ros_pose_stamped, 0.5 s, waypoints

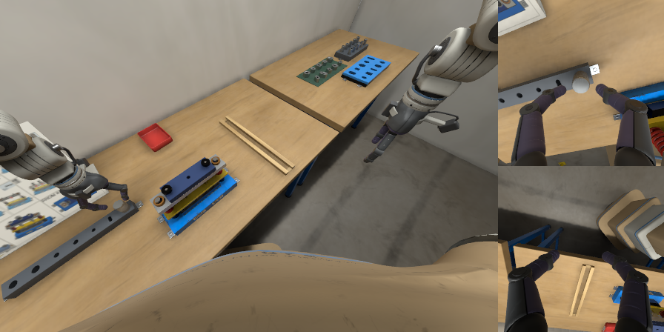R 330 -399 236, 0 0 -100, -71 71 0, 68, tips 0 -43 146, 0 42 147. L 349 387 90, 0 0 -100, 35 -94 0, 46, tips 0 32 146, 0 -31 147. Base. Head -9 56. Camera 88 -11 597, 55 -8 -83, -15 -99 0
right_pose: {position: {x: 0.3300, y: -0.3991, z: 0.2356}, orientation: {x: -0.383, y: 0.924, z: 0.001, w: 0.001}}
right_gripper: {position: 0.0678}
right_thumb: {thumb_x: 0.0000, thumb_y: -0.0425, thumb_z: 0.1456}
right_index: {index_x: 0.0000, index_y: 0.0419, index_z: 0.1465}
left_pose: {position: {x: 0.3494, y: 0.3867, z: 0.0896}, orientation: {x: 0.984, y: 0.178, z: -0.001, w: 0.000}}
left_gripper: {position: 0.0463}
left_thumb: {thumb_x: 0.0000, thumb_y: 0.0316, thumb_z: 0.1456}
left_index: {index_x: 0.0000, index_y: -0.0314, index_z: 0.1465}
base: {forward: 0.0000, left: 0.0000, turn_left: 0.000}
head: {pan: -0.152, tilt: 0.983}

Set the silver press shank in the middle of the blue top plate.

right_pose: {position: {x: 0.3304, y: -0.3998, z: 0.2352}, orientation: {x: -0.383, y: 0.924, z: 0.001, w: 0.001}}
right_gripper: {position: 0.0674}
right_thumb: {thumb_x: 0.0000, thumb_y: -0.0431, thumb_z: 0.1456}
right_index: {index_x: 0.0000, index_y: 0.0415, index_z: 0.1465}
left_pose: {position: {x: 0.3495, y: 0.3866, z: 0.0633}, orientation: {x: 0.985, y: 0.175, z: 0.001, w: -0.001}}
left_gripper: {position: 0.0460}
left_index: {index_x: 0.0000, index_y: -0.0315, index_z: 0.1465}
base: {forward: 0.0000, left: -0.0001, turn_left: -0.001}
